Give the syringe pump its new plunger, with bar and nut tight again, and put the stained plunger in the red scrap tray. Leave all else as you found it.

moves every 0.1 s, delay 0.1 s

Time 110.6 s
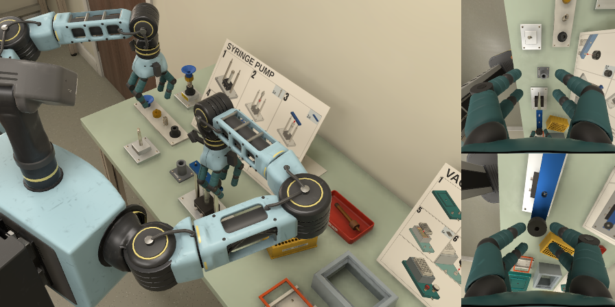C543 R498724457507600496548500587034t519475631i519525631m481525631r481475631e534670395 L452702517498600502582501557049t519533631i519467631m481467631r481533631e377655507

R500499509500433499500e500501501
R500499507500452499500
R499500503
R499500500500492500500
hold
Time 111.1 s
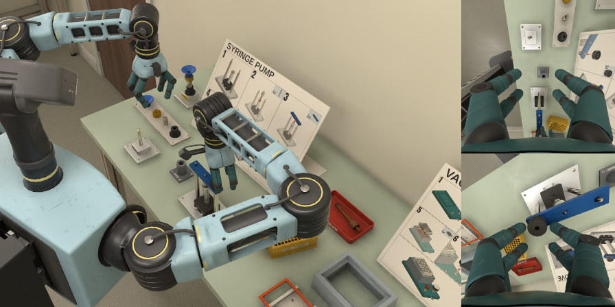C543 R498724461509600502477500597034t519475631i519525631m481525631r481475631e534671395 L452702517498600502582501557049t519533631i519467631m481467631r481533631e377655507

hold
R500499499500501500500t500504500i500495500m500494500r500505500
R500499498500503500500
R500499498500505500500t500504500i500495500m500494500r500505500
R500499498501508500500t500504500i500495500m500495500r500505500
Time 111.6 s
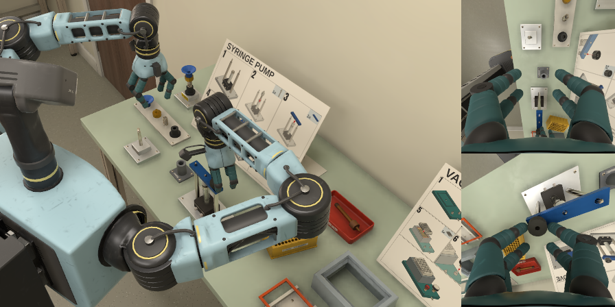C543 R498724460509600502479500598026t519478631i519521631m481520631r481479631e535671395 L452702517498600502582501557049t519533631i519467631m481467631r481533631e377655507

R500499497501514500500t500504500i500496500r500504500
R500499495500522500500t500502500i500496499m500495499r500504499
R499500493500537500500t500508497i500486495m500487495r500512495
R498500491500551500500t500514495i500477490m500479490r500521491
R496500490500562500500t500516493i500474488m500479489r500521490
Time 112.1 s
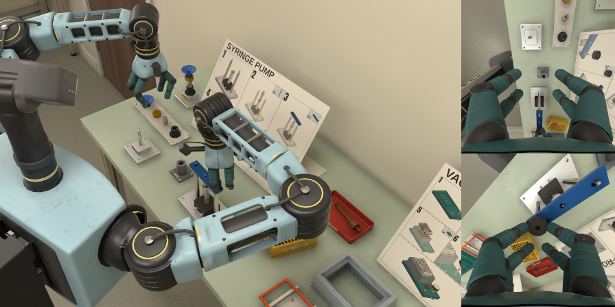C543 R498724459509600499511500599022t519480631i519519631m481510629r481488629e535671395 L452702517498600502582501557049t519533631i519467631m481467631r481533631e377655507

R495499490500567500500t500518493i500473488m500485492r500515492e499496501
R492499491500569500500t500517494i500474489m500487494r500512494e499495501
R491499493500570500500t500516494m500488494
R490499495500570500500i500475489
R489499497500570500500t500515495m500489495r500511495
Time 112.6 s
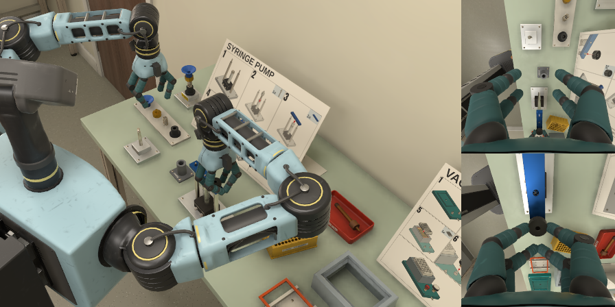C543 R495724455503600492594500535021t518481630i519518631m481505627r481494627e534669395 L452702517498600502582501557049t519533631i519467631m481467631r481533631e377655507

R489499499500570500500t500514495i500477490m500490495r500510495
R489499502501570500500m500491495e500496499
R490499504501570500500t500513496i500479491m500492496r500508496e499495500
R491499505500570500500i500480492r500507497e499494500
R493499507500571500500t500512496m500493497e500496499
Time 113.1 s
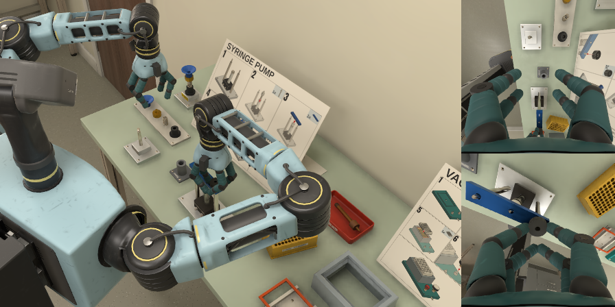C543 R491724455495600493577500437021t518481631i519518631m481505627r481493627e534668394 L452702517498600502582501557049t519533631i519467631m481467631r481533631e377655507

R494499509500569500500i500481492m500494497r500506497e500496499
R496499508501558500500t501511496i500482493m500495497e500495498
R498499506501546500500m500495498r500505498
R499499505501537500500t501510497i499483494m500496498
R500499505500533500500m500495498
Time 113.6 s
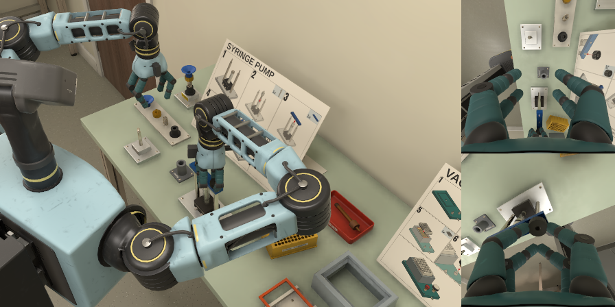C543 R489724459491600500506500400021t519481631i519519631m481506627r481493627e534666394 L452702517498600502582501557049t519533631i519467631m481467631r481533631e377655507

R501499505500532500500
R501499504500532500500
R502499504500532500500t500509497m500496498r500504498
R502499504500532500500i499484494
R503499504500533499500i499484494m500497499r500503499
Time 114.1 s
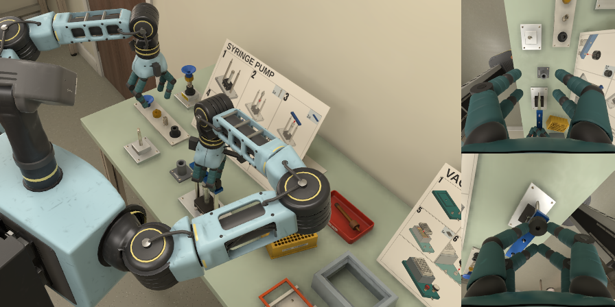C543 R489724461491600503463499407022t518481631i519519631m481506628r481493628e534666394 L452702517498600502582501557049t519533631i519467631m481467631r481533631e377655507

R503500503500533499500i499484494
R504500503500533499500
R505499502501531500500t501508498i499485495r500503499
R505499500501525500500i499485495m500498499r500502499e499495499
R503499500501518500500i499485495
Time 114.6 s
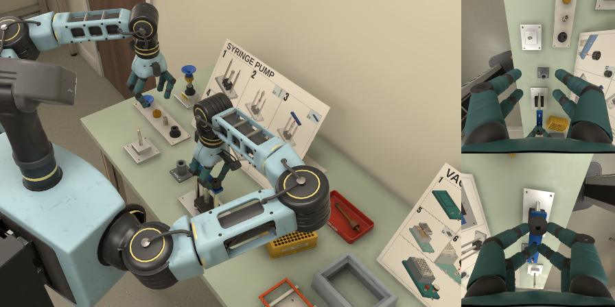C543 R491723463494600507422500437021t518481631i519519631m481506628r481493628e534665394 L452702517498600502582501557049t519533631i519467631m481467631r481533631e377655507

R502500500500513500500t501507498i499486495
R501500501500511500500t501506498i499487496m500499500r500501500
R501500500500511500500i499488496m500501500r500499500
R501500500500511499500t500505498i499489496
R501500500500511499500i499489496m500501500r500499500
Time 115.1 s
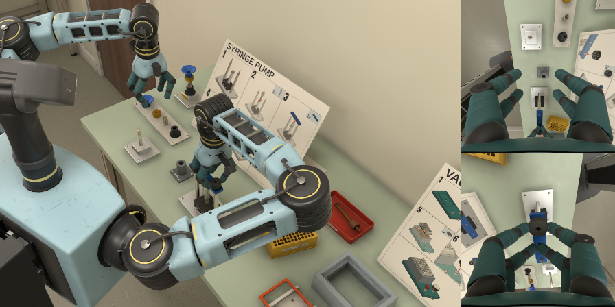C543 R492724463496600508412500452022t518481631i519519631m481507628r481492628e534664393 L452702517498600502582501557049t519533631i519467631m481467631r481533631e377655507

R501500501500511500500t500506498i499488496m500499500r500501500
R501499501500511500500t501509497i499483494m500495498r500505498
R501499501500511500500t501512496i498479492m500492496r500508496
R501499501500511500500i498480492
R501500501500512500500t501511496i498480492m500494497r500506497
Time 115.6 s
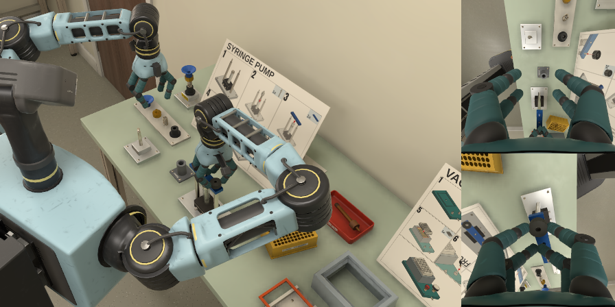C543 R492724463497600508406500466022t518481631i519520631m481505627r481493627e534663394 L452702517498600502582501557049t519533631i519467631m481467631r481533631e377655507

R502500502500518500500t500510497i498481493r500505498
R503499502500525500500t500509497i498481493m500495498
R504499502500531500500i498481493
R504499500500533500500i498482493
R505499499501533500500i498482493e498494500
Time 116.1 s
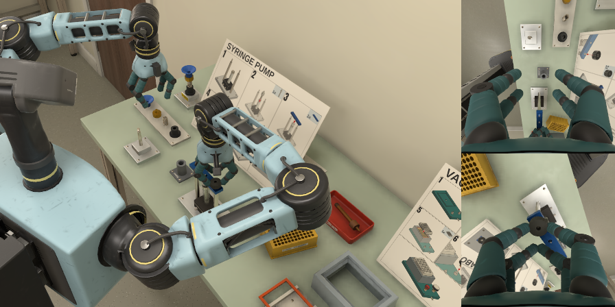C543 R494724464500600508400500502021t518482630i519519631m481506628r481493628e533663394 L452702517498600502582501557049t519533631i519467631m481467631r481533631e377655507

R505499498501532500500i498482493m500496498r500504498
R504499497500532500500i498483493
R504500497500531500500i498483493
R503500498500526500500i498483493
R502500497500519500500i498482493
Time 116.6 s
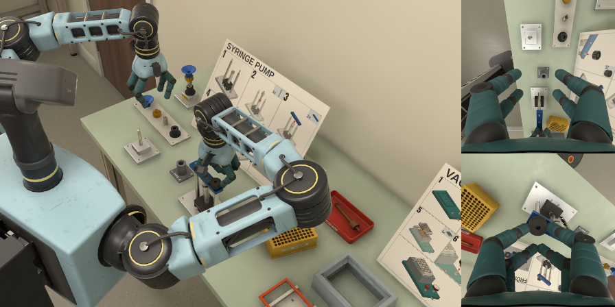C543 R496724464504600508411499546021t518481630i519518631m481506628r481493628e533661394 L452702517498600502582501557049t519533631i519467631m481467631r481533631e377655507

R501499496500513500500i498483494m500495498r500505498
R500499495499511500500t501510497i498483494
R500499496499511500500i497482494
R500500496499510500500i497482493
R499499498500498500500i497483494
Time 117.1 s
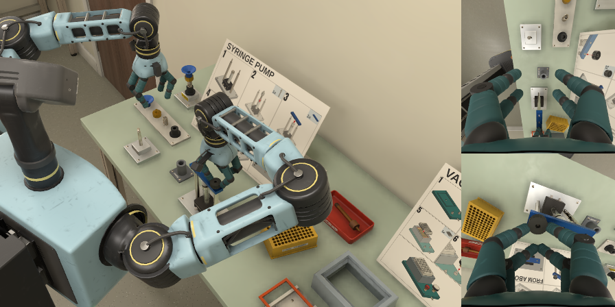C543 R497723464505600507421500561020t518481631i519518631m481505628r481493628e533660394 L452702517498600502582501557049t519533631i519467631m481467631r481533631e377655507

Ri497483494
Ri497483494
Ri497483494
Rt501509497i497483493
R499499497500500500500t501506498i498488495m500497498r500504498
Rt500502500i499496499m500499500r500501500
R499496497t500499500i500501500m500501500r500499500
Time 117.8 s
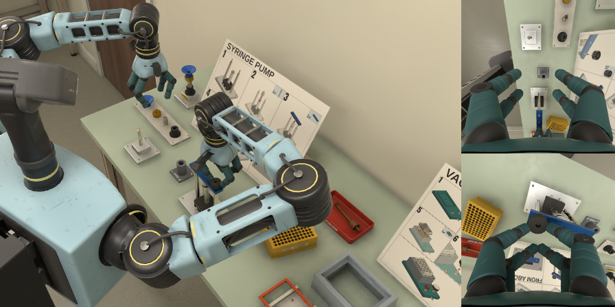C543 R497723464505600508418499558021t518481631i519519631m481506628r481493628e533660393 L452702517498600502582501557049t519533631i519467631m481467631r481533631e377655507

R499491498t500497500i500503500m500503500r500496500
R499484498t500495500i500505500m500507501r500493501
R499474497t501483499i500515499m500522502r500480502
R501465494t501488500i500512500m500522503r500480503
R506457482t501493500i500508500m500518502r500483502
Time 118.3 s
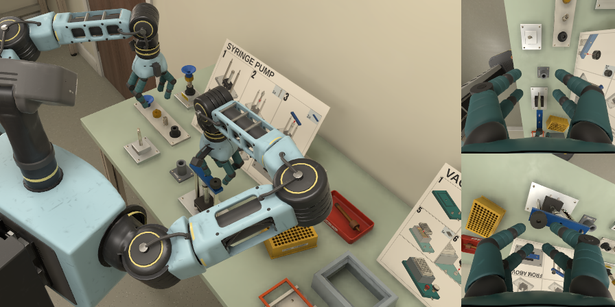C543 R497715463505600508418499558047t518468631i519531631m481522630r481477630e532658392 L452702517498600502582501557049t519533631i519467631m481467631r481533631e377655507

R510454470m500510501
R514456461r500495500
R514462460m500503500r500497500
R511472468
R507482478
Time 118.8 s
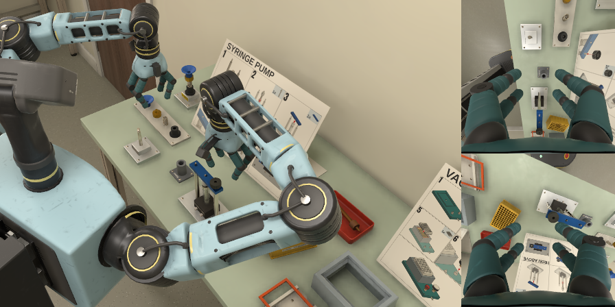C543 R502698449505599509418499558050t519467631i519533631m481532631r481468631e534655377 L452702517498600502582501557049t519533631i519467631m481467631r481533631e377655507

R503491489
hold
hold
hold
hold
